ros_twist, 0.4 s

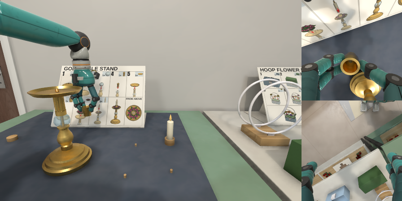R 424 -302 313, 0 0 -100, 0 100 0, 126, tips 0 -75 146, 12 74 147, -12 74 147. L 507 532 121, 0 0 -100, 15 -99 0, 24, tips 0 20 144, 12 -21 146, -12 -21 146. Base. Camera 188 49 293, 82 50 -26, 52 -85 0

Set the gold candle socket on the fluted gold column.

right_twist: {linear: {x: 0.000, y: 0.000, z: 0.000}, angular: {x: 0.00, y: 0.00, z: 0.00}}
right_gripper: {position: 0.126}
right_thumb: {thumb_x: 0.000, thumb_y: 0.000, thumb_z: 0.000}
right_index: {index_x: 0.000, index_y: 0.000, index_z: 0.000}
right_middle: {middle_x: 0.000, middle_y: 0.000, middle_z: 0.000}
left_twist: {linear: {x: -0.006, y: -0.011, z: 0.197}, angular: {x: 0.00, y: -0.01, z: 0.23}}
left_gripper: {position: 0.009}
left_thumb: {thumb_x: 0.000, thumb_y: 0.000, thumb_z: 0.000}
left_index: {index_x: 0.000, index_y: 0.000, index_z: 0.000}
left_middle: {middle_x: 0.000, middle_y: 0.000, middle_z: 0.000}
cmd_vel: {linear: {x: 0.000, y: 0.000}, angular: {z: 0.000}}
